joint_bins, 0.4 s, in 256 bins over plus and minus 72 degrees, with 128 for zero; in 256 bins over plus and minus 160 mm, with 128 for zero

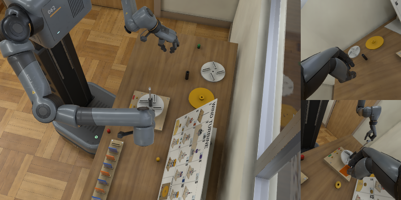R joints 42 32 -35 73 93 -91 -86, 550 -118 135, -6 11 -99, -46 88 12, 0, tips 16 41 123, 24 55 124, 6 54 124, -13 42 57. L joints -9 47 -32 132 -5 -84 75, 434 260 157, 3 2 -100, -88 -47 -3, 14, tips 17 -32 123, 25 -62 124, 6 -63 124, -13 -40 67. Torso joints 756. Base. Camera 904 -566 1337, -29 40 -87, 84 55 -2

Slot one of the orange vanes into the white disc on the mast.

146 108 121 110 125 127 128 0 128 128 128 128 128 128 128 128 128 128 128 128 128 128 128 128 128 128 128 39 128 128 128 128 128 128 128 128 128 128 128 128 128 128 128 128
